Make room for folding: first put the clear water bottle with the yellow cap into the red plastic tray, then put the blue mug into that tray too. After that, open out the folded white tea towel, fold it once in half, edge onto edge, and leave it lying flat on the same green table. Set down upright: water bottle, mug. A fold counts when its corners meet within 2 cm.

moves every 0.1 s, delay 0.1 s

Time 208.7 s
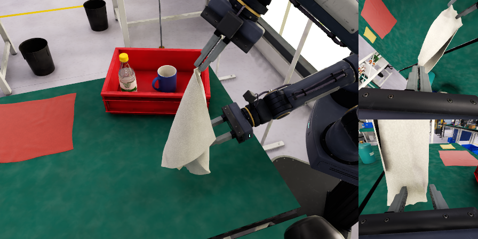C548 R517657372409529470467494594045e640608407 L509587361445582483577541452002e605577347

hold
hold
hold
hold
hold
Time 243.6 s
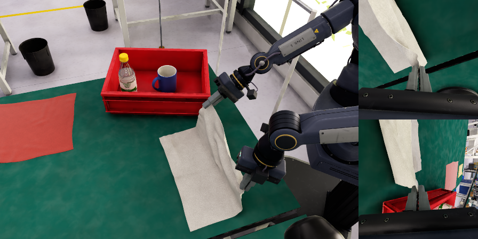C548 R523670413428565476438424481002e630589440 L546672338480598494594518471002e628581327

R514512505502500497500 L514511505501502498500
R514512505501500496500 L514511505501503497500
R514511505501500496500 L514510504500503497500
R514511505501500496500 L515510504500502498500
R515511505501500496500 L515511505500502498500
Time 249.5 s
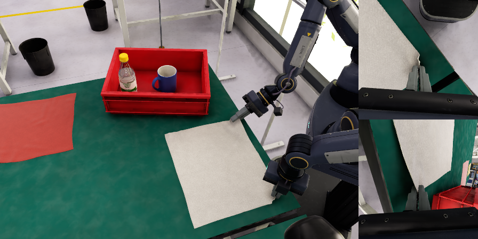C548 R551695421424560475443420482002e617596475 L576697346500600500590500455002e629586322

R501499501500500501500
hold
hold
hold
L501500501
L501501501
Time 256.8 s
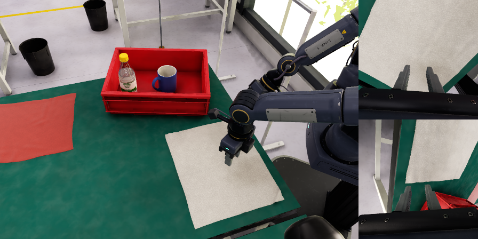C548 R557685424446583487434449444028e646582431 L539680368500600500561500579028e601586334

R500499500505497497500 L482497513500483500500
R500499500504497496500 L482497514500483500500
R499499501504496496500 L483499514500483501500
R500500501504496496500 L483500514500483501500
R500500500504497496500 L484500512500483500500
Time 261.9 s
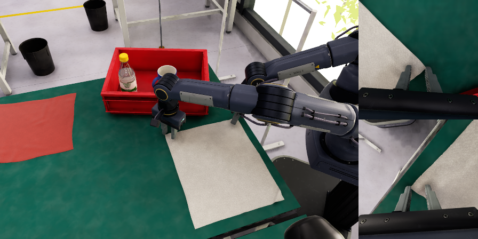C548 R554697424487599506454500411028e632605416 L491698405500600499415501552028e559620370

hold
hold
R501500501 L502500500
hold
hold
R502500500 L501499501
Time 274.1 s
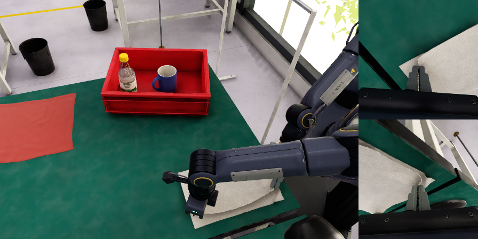C548 R575693349475581446589497455001e637597419 L514694330500600500533500594002e587607324

R503504493501498503500 L503505493500503500500
R503503494501498502500 L503504495
R503502496501498501500 L502503497
R502502498 L502502498500501500500
L501500499
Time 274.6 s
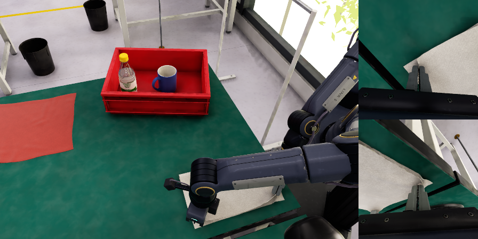C548 R575696346475581447591500458001e637599416 L515696327500600500536500593002e588608323

R501499500500500501500
hold
hold
R501499501500500500514 L501499500500500501514
R501499501500500500508 L501499500500500501508
hold
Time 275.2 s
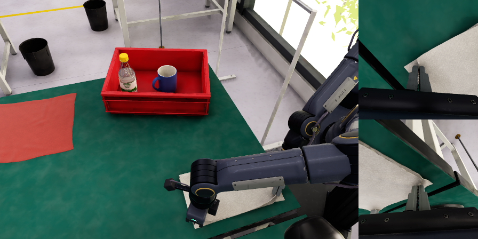C548 R575696346474581447591501458001e638599416 L515697327499600500536500593003e588608323

R501499500 L502498501
hold
hold
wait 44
R502499500500500500510 L501499500500500500508
L500499499
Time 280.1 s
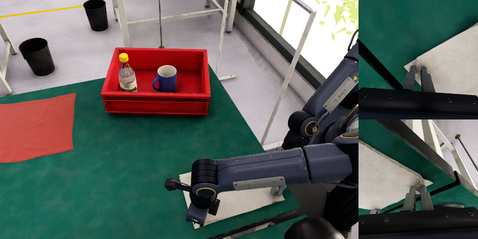C548 R575696346474581447591501458009e638599416 L515696327499600500536500593010e588608323

R503499500500500500519 L500499498500500500516
R504499500 L500499497
R504499499499500500512 L499499496500500500508
R504500499 L499499496
R503500500500500500509 L500498496500500500507
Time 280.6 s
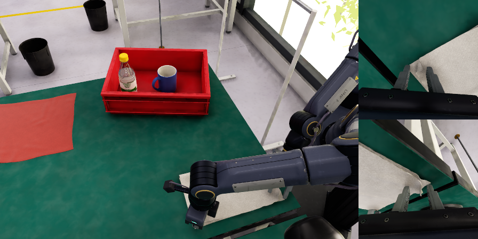C548 R576695345475581446591500458037e638599416 L514696325500600500536500593034e587609322

R504499499 L500498496
R504499499500500501504 L500498496500500500504
R504499500 L499499496
R504499500 L499499497
L500499498
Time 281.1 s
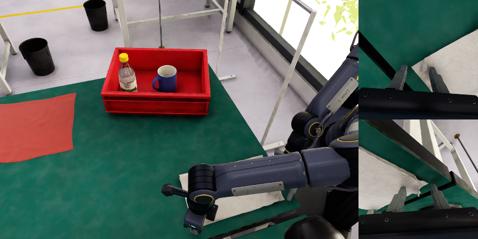C548 R578695345474580447591501458049e639598416 L513696323500600500536500593045e587610322

R502499500 L500499498
hold
hold
hold
R502499499
R504498498500499499500
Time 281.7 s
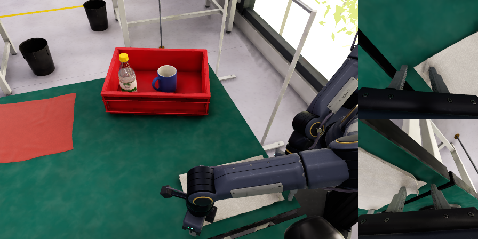C548 R578695345474580446591501458049e639598416 L513696322500600500537500593045e587611322

R505498497
R504497496499499499500
R504498496499499498500
R504498496499500498500
R505498495499500499500
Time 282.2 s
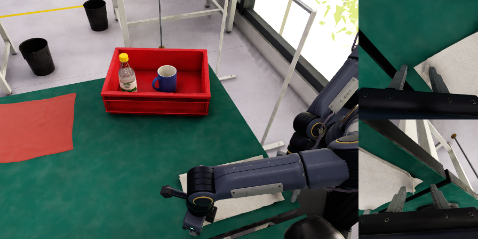C548 R580695343477581445591498459049e639599415 L513696322500600500537500593045e587611322

R505498495499499499500
R505499496499499498500
R505499497498499498500
R506499497498499498500
R506499497499500498500
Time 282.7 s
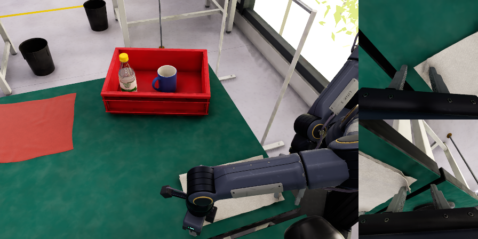C548 R582694340481580443592494461049e638599416 L513696322500600500537500593045e587611322

R506500497499499498500
R505501498499499498500
R503502500
hold
R502501501
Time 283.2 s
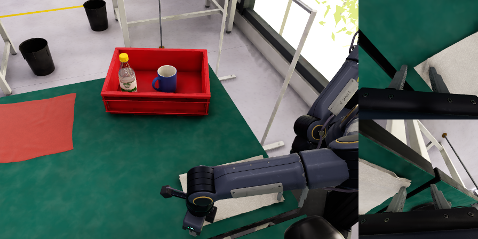C548 R584695339484580442592491462049e638600416 L513696322500600500537500593045e587611322

R502501501
R502502501
hold
R501501500
R501501500
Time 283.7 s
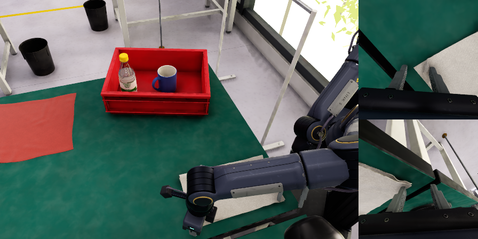C548 R584696339484580442592491462049e637600416 L513696322500600500537500593045e587611322

hold
R501502500
hold
R501499500
hold
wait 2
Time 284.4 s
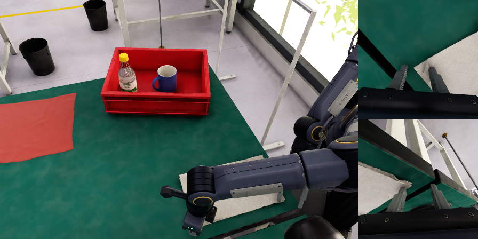C548 R584696339484580442592491462049e638600416 L513696322500600500537500593045e587611322

hold
hold
hold
R501500500
hold
hold
hold
hold
hold
hold
R501500500
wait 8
R502496502
R504490505
R506485509
R507482513
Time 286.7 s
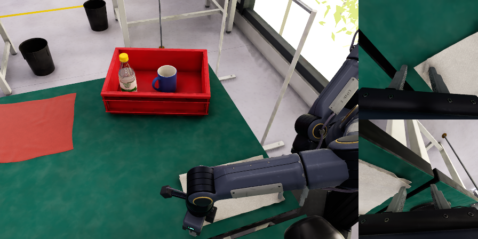C548 R585693341484580442592491462049e639597417 L513696322500600500537500593045e587611322

R510480519500501500500
R512480523501502499500
R512481526501503499500
R512484528502504499500
R511486530502505499500
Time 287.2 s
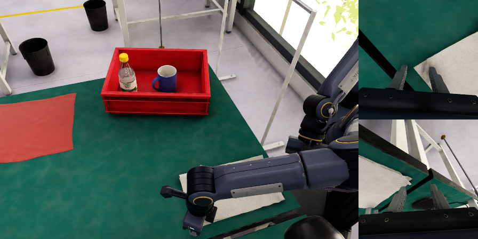C548 R590683354482581444590490457049e646585427 L513696322500600500537500593045e587611322

R511486530502505499500
R510486530502505498500
R509486529502506498500
R509486530502507498500
R509485531502508498500
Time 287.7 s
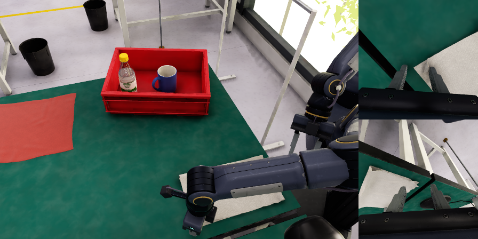C548 R595675370478583449584489447049e656575436 L513696322500600500537500593045e587611322

R508487531502509498500
R507488532502510497500
R507489532502511497500
R506489532502511497500
R506490533502512497500
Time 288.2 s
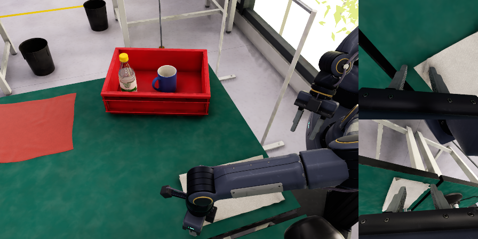C548 R599668388473586456571487431049e668569443 L513696322500600500537500593045e587611322

R506491531501512497500
R505492527501511498500
R504493522501509499500
R503495516501507499500
R502497511501505499500
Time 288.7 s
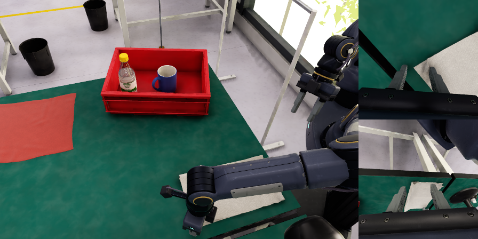C548 R600664401469587463556485419049e677567447 L513696322500600500537500593045e587611322

R501498506
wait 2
R501499500
hold
L500499499
L499499497
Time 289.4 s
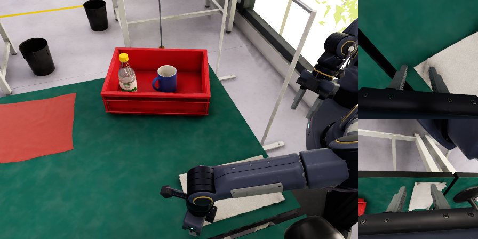C548 R600664403468588464555486418049e678567447 L513696322500600500537500593045e587611322

L498499496
L498499496
L497499497
L497500498
L497501498
